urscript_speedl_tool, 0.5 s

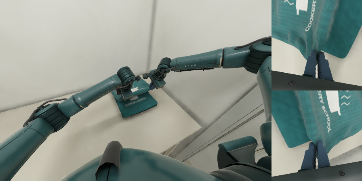R 108 400 480, -17 93 33, -41 -37 83, 6. L -75 398 390, -17 93 34, 40 38 -83, 6. Base. Head -12 42. Camera 547, 0 67 74, 100 0 0

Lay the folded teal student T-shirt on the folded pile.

speedl(in_tool([0.000, -0.035, 0.024, 0.08, 0.00, 0.00]), a=5) # right
rq_move(245) # right
speedl(in_tool([0.000, 0.034, 0.022, -0.07, 0.00, 0.00]), a=5) # left
rq_move(243) # left
set_base([0.000, 0.000, 0.000])
set_head([0.00, 0.00])
